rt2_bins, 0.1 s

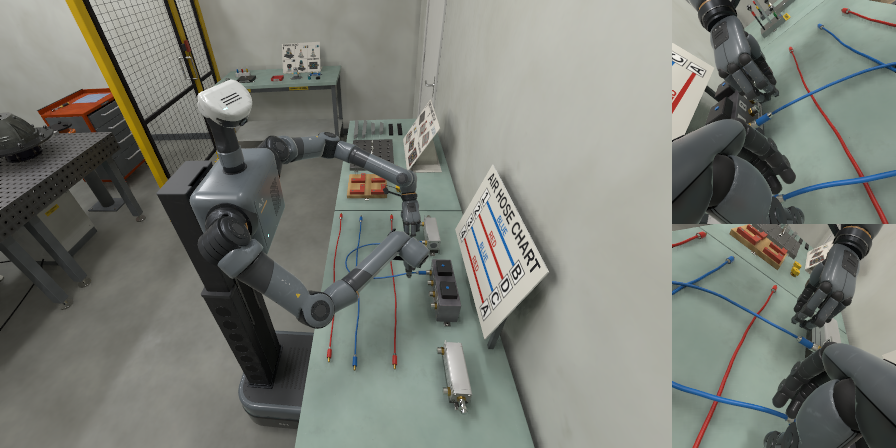R 570 58 90, 1 0 -100, 18 98 0, 23, tips 17 27 123, 25 67 124, 6 66 124, -13 40 67. L 572 269 89, 0 1 -100, -20 98 1, 23, tips 17 -27 124, 25 -67 125, 6 -67 124, -13 -40 66. Base. Camera 458 -773 1012, -13 76 -64, 99 11 -8

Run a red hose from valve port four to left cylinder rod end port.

0 123 113 129 128 127 109 195 128 128 128 128 128 128 128 128 128 128 128 128 124 137 129 128 128 146 191 128 129 128 128 128 128 128 127 128 128 128 128 128 128 128
